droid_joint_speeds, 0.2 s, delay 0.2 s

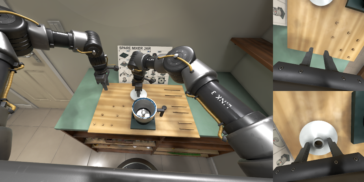R joints 93 -15 -128 48 -61 27 69, 607 14 51, 0 0 -100, -100 -1 0, 56. L joints 109 24 -123 93 -64 16 69, 566 224 144, 0 0 -100, -100 -1 0, 34. Torso joints 808. Base. Camera 128 4 621, 65 3 -76, 5 -100 0

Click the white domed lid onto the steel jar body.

[0.00, 0.01, 0.01, 0.02, 0.00, -0.02, 0.01, 0.86, 0.00, 0.00, 0.00, 0.00, 0.00, 0.00, 0.00, 0.69, 0.000, 0.000, 0.000, 0.00]
